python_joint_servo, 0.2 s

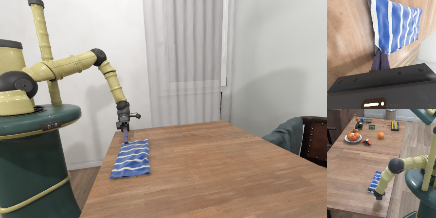R joints -96 64 -19 111 -29 35 62, 241 336 18, 51 -43 -74, 57 -48 67, 2. Torso joints 679. Camera 847 -145 339, -57 80 -21, 82 57 -5
arm.servo_j([-1.677, 1.122, -0.337, 1.932, -0.512, 0.613, 1.079])
arm.gripper.move(0.002)
torso.move(0.679)

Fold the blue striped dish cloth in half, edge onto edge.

arm.servo_j([-1.676, 1.108, -0.336, 1.940, -0.526, 0.622, 1.054])
arm.gripper.move(0.004)
